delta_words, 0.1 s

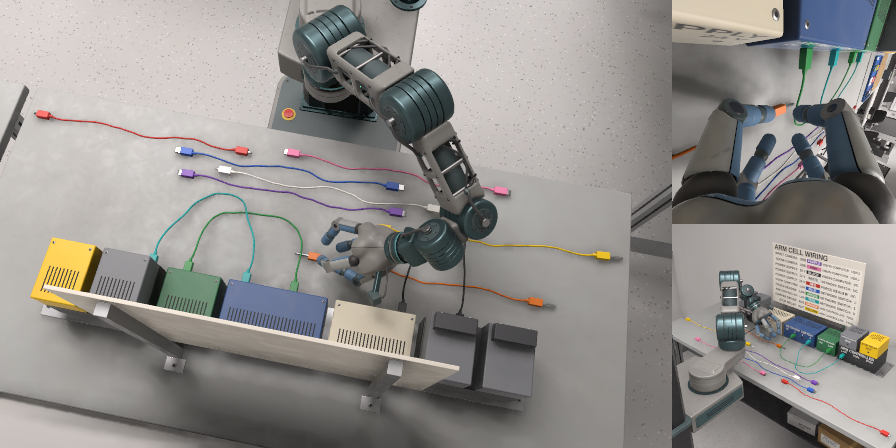R 9 1188 359, -70 70 15, -34 -51 79, 39, tips 0 -29 157, 29 0 157, 0 29 157, -30 0 157. Base. Camera 1248, 1 94 34, 100 -1 0

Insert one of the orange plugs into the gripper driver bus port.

R down 1 tipaway 0 open 1t500501500i500500500m500500500r500500500
